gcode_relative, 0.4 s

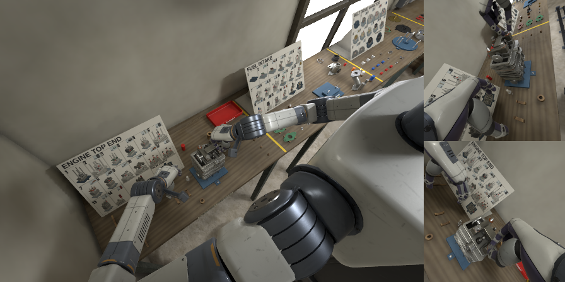R 420 72 228, 0 -1 -100, 90 43 -1, 1, tips 16 35 124, 16 57 126, 7 45 63, -10 43 56, -22 41 51. L 417 297 169, 0 0 -100, -67 74 0, 81, tips 15 2 124, 24 -95 125, 6 -95 125, -10 -40 66, -22 -39 59. Base. Camera 88 344 950, 44 -31 -84, -58 -82 0

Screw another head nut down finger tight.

T1 G91 G1 X0.0 Y0.0 Z0.0 A0.0 B0.0 C0.0 S13.5
T1 M100 (thumb) -1.2 -17.5 2.1
T1 M100 (index) -2.2 19.5 1.5
T1 M100 (middle) 0.0 0.0 2.2
T1 M100 (ring) 0.1 -2.2 2.1
T1 M100 (little) -0.4 -1.0 1.0
